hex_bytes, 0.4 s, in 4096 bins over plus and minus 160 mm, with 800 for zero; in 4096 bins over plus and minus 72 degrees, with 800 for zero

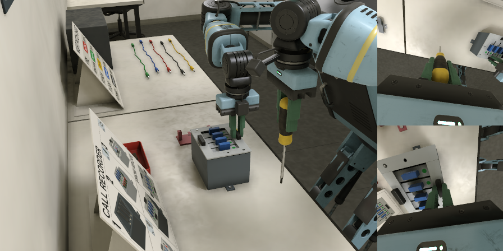R 118 583 1018, 0 100 0, 97 0 26, 11. L 183 390 721, 1 100 0, -26 0 97, 29. Base. Camera 702, -2 48 88, 100 4 0

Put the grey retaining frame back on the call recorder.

80080781D800800800FFF800800800800800800FFF800800800
